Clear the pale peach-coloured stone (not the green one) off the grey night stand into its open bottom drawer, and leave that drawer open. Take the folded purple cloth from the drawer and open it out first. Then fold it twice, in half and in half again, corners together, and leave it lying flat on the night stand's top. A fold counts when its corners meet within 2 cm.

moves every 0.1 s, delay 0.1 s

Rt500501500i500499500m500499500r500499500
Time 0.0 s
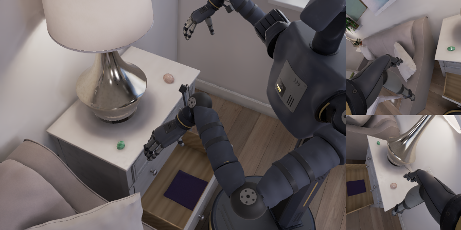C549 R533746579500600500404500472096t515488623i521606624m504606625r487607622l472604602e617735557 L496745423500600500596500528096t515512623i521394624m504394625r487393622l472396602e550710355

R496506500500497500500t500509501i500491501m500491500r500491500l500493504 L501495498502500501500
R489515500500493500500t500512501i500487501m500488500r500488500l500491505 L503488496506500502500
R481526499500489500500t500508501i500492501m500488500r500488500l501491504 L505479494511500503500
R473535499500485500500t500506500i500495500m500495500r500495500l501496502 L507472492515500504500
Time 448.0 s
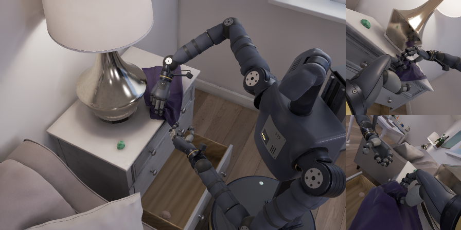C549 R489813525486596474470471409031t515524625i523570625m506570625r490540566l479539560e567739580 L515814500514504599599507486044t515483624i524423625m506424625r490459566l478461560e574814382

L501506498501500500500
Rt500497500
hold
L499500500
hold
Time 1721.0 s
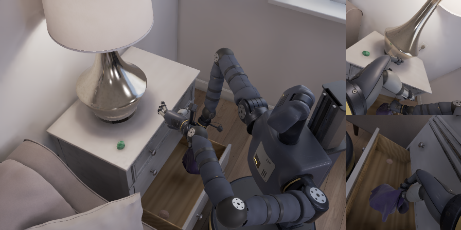C549 R533901538500600500425500434000t515538625i523550626m507550626r490543556l478542551e564779580 L507771494517533593599490486096t515512623i524394624m506394625r490460566l479461559e546753369

R500488499e501488500 L501488500e500488500
R501485500e500485500 L500485500e500485500
R500481500e500481500 L500481499e500481500
R500478500e500478500 L500478499e501478500
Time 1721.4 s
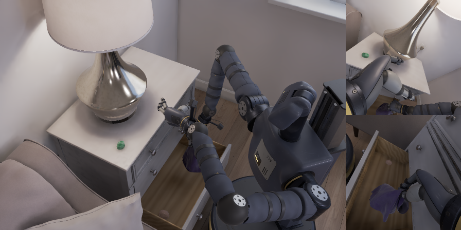C549 R533896537500600500425500434000t515538625i523550626m507550626r490543556l478542551e565774580 L507765494517533593598490486096t515512623i524394624m506394625r490460566l479461559e546747369

R500475500e501476500 L501476500e502477500
R500478500e501478500 L500478500e501479500
R500480500e500480500 L500480500e500480500
R500481500e500481500 L500481500e499481500
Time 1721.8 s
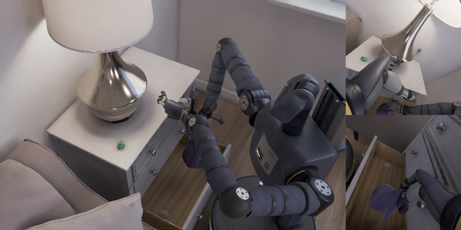C549 R533886537500600500425500434000t515538625i523550626m507550626r490543556l478542551e565764580 L507755494517533593599490486096t515512623i524394624m506394625r490460566l479461559e547737369

R500479500e500479500 L500479500e500480500
R500480500e500481500 L500481500e500481500
R500481500e500481500 L500481499e500481500
R500481500e500481500 L500481499e500481499
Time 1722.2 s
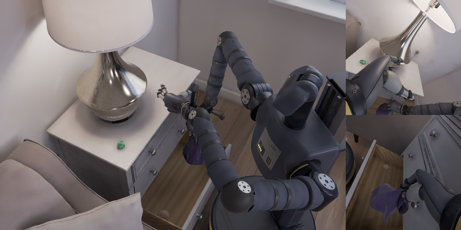C549 R533877537500600500425500434000t515538625i523550626m507550626r490543556l478542551e565755580 L507746494517533593599490486096t515512623i524394624m506394625r490460566l479461559e547729369

R500480500e500480500 L500479500e500480500
R500480500e500480500 L501480500e500481500
R500481500e500481500 L501481500e500481500
R500481500e500481500 L500482500e500481500
